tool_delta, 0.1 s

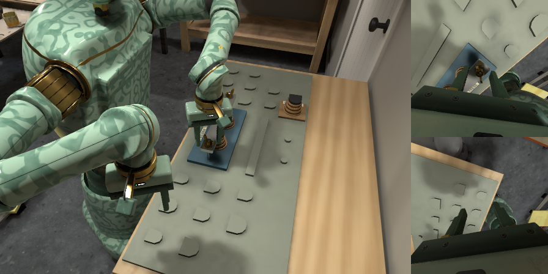R -118 524 334, 0 100 0, -98 0 -20, 60. L 6 584 584, 0 100 0, -98 0 -17, 47. Base. Camera 686, 0 70 71, 100 0 0

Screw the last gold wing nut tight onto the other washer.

R500500500 L501500500500500459500 B500500500
